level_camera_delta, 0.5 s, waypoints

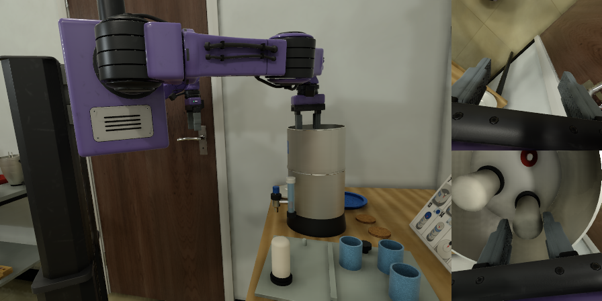R 261 105 835, 0 100 0, -100 0 3, 45. L -140 86 1110, 0 100 0, -37 0 93, 94. Base. Camera 398, -1 17 98, 100 6 0

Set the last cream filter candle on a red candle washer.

R460437420499469500500 L500500500 B500500500
